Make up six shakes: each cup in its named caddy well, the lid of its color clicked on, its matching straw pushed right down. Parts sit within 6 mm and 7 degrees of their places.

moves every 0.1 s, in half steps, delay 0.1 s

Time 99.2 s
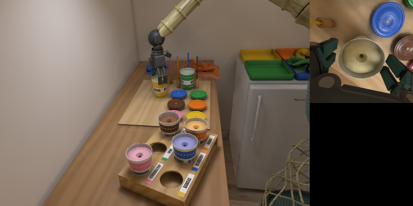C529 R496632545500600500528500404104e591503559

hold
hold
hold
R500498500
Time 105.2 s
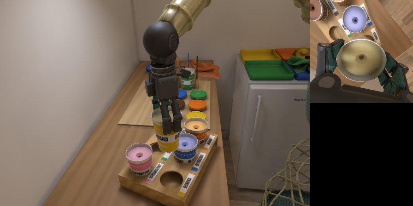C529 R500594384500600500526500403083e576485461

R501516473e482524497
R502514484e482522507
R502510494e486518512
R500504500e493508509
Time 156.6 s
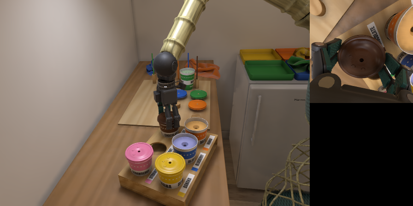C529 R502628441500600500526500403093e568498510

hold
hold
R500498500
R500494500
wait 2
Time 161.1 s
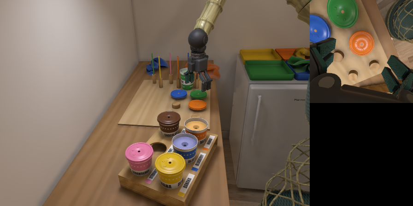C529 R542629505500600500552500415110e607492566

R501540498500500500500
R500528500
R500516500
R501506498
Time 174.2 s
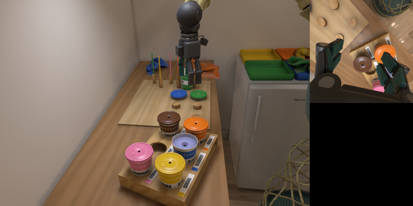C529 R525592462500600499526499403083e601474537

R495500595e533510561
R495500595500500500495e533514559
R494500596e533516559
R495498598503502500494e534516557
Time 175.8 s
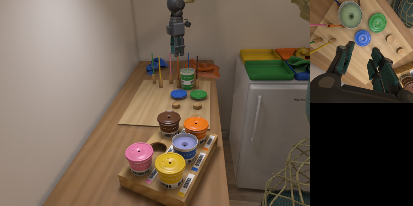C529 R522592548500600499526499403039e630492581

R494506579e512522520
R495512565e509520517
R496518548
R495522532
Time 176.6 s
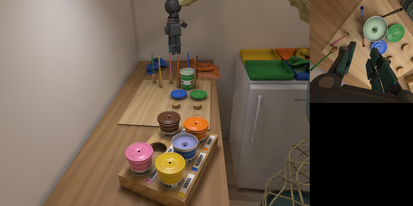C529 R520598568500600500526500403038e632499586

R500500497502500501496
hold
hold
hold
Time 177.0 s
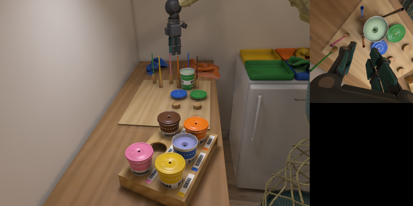C529 R520598567500600500526500403034e632499586

hold
R501502498
R501506498
R501512498500500500503
R500518497500500500495
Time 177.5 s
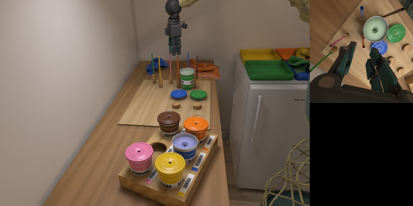C529 R520599568500600500526500403034e631499586

R500526497
R500530497500500500493e491514505
R500532497e491516505
R501532498e490514503
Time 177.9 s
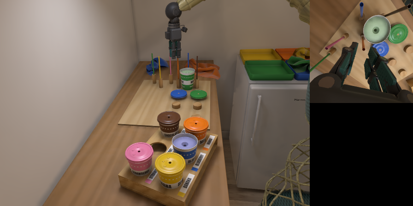C529 R520605567500600500526500403026e629501587

R501528498e493510502
R501520498e493508502
R501512498
R501508498500500500503
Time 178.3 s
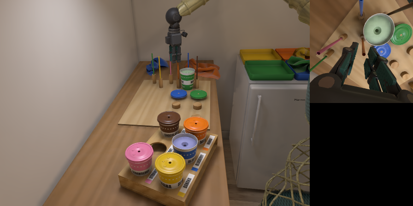C529 R520611567500600500526500403026e628503587

R500504497500500500503
R500500497500500500495
hold
hold
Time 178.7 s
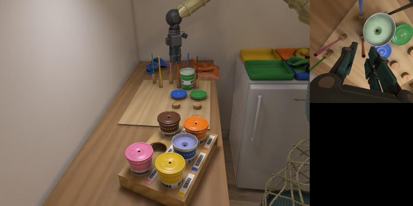C529 R520612567500600500526500403024e628503587

hold
hold
R500500500500500500476
hold
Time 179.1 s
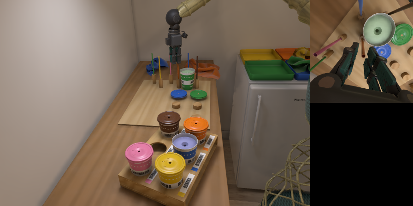C529 R520612567500600500526500403012e628503587

hold
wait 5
R501494498
R501488498
R501480498
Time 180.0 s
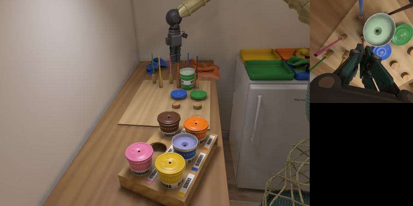C529 R521611567500600500526500403005e628503587

R498472499
R498462499
R501454498e514488498
R502446497e516486499
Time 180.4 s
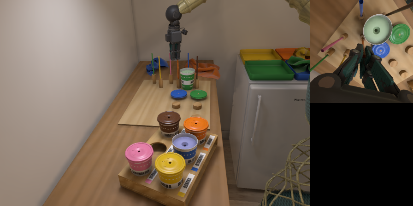C529 R520604567500600500526500403005e631500587

R502438497e516480495
R500428497e516476492
R500422497e517476491
R498412499e517474488
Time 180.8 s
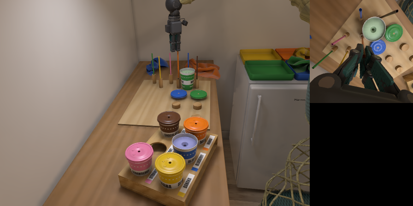C529 R521590567499600500526500403005e635495585

R499410494e515472487
R500416474e509468482
R501430450e503466477
R502458426e494468472
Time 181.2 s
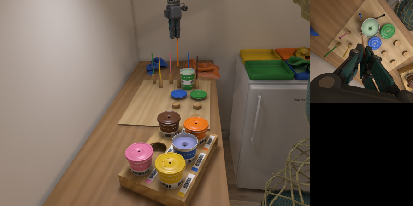C529 R521572564499600500526500403005e637489582

R501480410e486472472
R502496406e480476470
R502500406e479476471
R502500406e478476470
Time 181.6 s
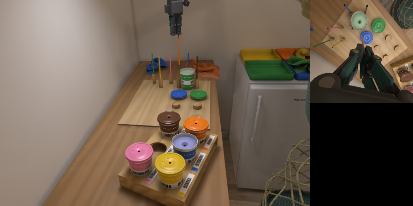C529 R521568545500600501526501403005e634483575

R501498404e476476466
R501500404e474478465
R501500404e474478462
R504500404e472478461
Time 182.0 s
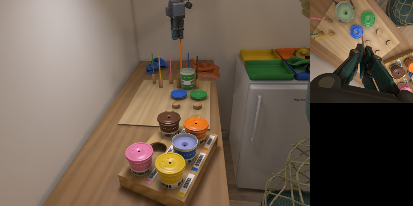C529 R521568524500600500526501403005e628477566

R505500405e472480461
R502500406e472480458
R501500407e470480454
R501498407e471480452
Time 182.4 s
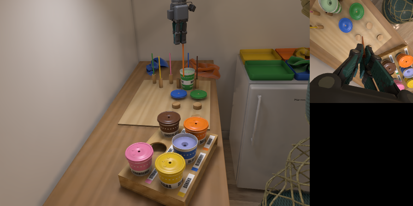C529 R522568503500600501526501403005e621472556

R502500406e470482451
R504500404e469484448
R502502406e468484447
R502500406e469484445
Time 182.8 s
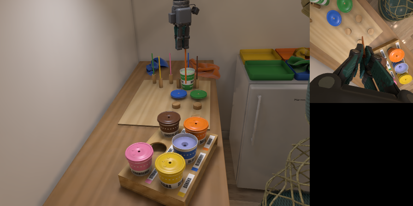C529 R522568482500600500526500403005e614468545

R501498407e470486444
R502496406e471488442
R502498406e473490441
R504500407e472490438
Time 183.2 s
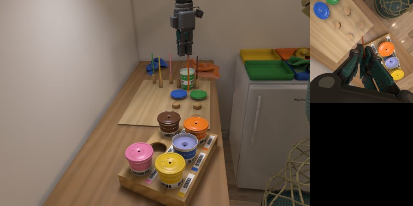C529 R523568462500600500526500403005e608465531

R504500407e472492438
R503500411e473494441
R502502416e476496443
R502506426e478500447
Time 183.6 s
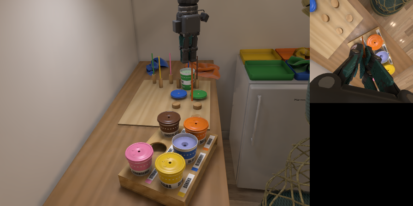C529 R523568442500600500526500403005e602463517

R502508436e480502454
R500512447e481504462
R501518460
R501524476
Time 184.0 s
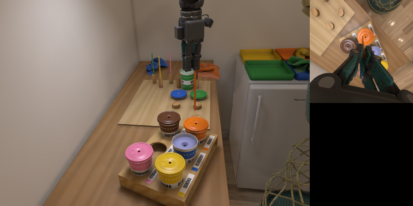C529 R523570429500600500526500403005e598464508

R501524486
R502518494
R501512498
R500506500
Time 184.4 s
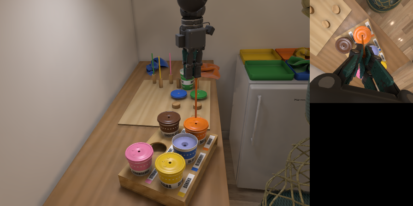C529 R524575426500600500526500403005e596465506

hold
hold
hold
R502502501
R502504501
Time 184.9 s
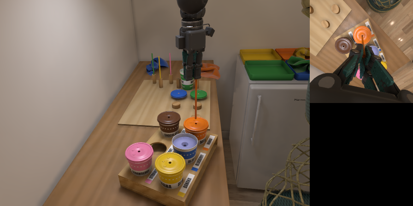C529 R524575426500600500526500403005e596465506

R502508501
R500512500
R501514498
R501514498
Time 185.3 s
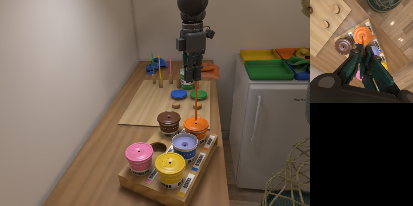C529 R524577426500600500526500403005e595465506

R501510498
R500506500
hold
hold
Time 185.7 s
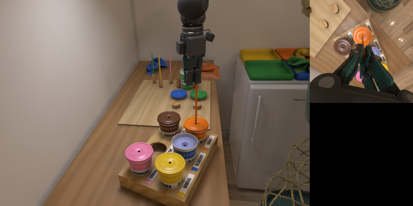C529 R524580426500600500526500403005e595466506

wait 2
R500500497
R500502497
R501504498
R500504500
R500504500
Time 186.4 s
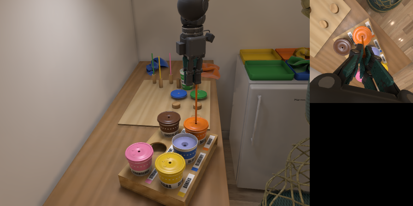C529 R524580426500600500526500403005e594466505

R500506500
R501506498
R501506498
R500508500e495506504
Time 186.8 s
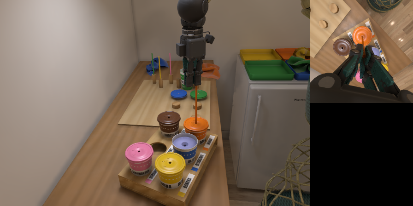C529 R524581426500600500526500403005e594466505

R500510500e492506504
R500510500e494504501
hold
R501502498
